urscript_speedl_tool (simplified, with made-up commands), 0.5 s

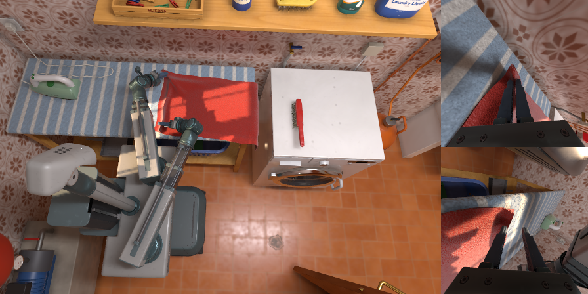R -268 1336 581, -74 60 30, -65 -75 -11, 34. L -277 1341 890, 42 62 66, 49 -77 41, 5. Camera 1400, 2 95 33, 100 -2 0

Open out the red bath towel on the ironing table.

right: speedl(in_tool([0.008, -0.029, -0.059, 0.01, -0.19, 0.11]), a=5)
right: rq_move(148)
left: speedl(in_tool([0.055, -0.067, -0.001, 0.36, 0.33, 0.23]), a=5)
left: rq_move(255)
